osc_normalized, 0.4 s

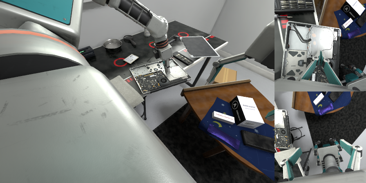R 493 47 253, 0 0 -100, 0 -100 0, 144. L 634 378 43, 26 -22 -94, -39 -91 10, 1. Camera 160 61 511, 38 50 -78, 80 -61 0

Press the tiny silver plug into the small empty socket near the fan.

[0.000, 0.001, 0.000, 0.000, 0.000, 0.000, -1.00, 0.011, -0.010, -0.009, 0.026, 0.120, -0.055, 1.00]
